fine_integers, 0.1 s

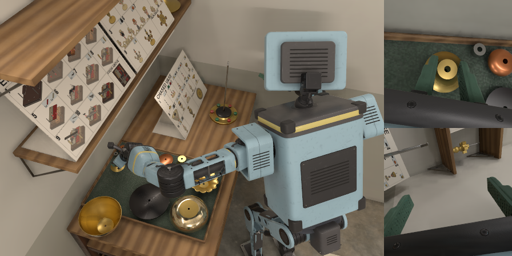R 477 -34 341, 62 70 34, -23 -25 94, 110. L 384 772 49, 46 44 -78, 69 -72 0, 30. Base. Camera -591 700 1274, 64 -21 -74, -32 -95 -1
47692,-3394,34095,5436,14330,20405,10959,38441,77186,4931,-25480,-10193,-9043,2988,0,0,0

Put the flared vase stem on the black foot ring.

47656,-3419,34095,5433,14327,20406,10959,38384,77038,6076,-25473,-10192,-9056,25,2,-2,2
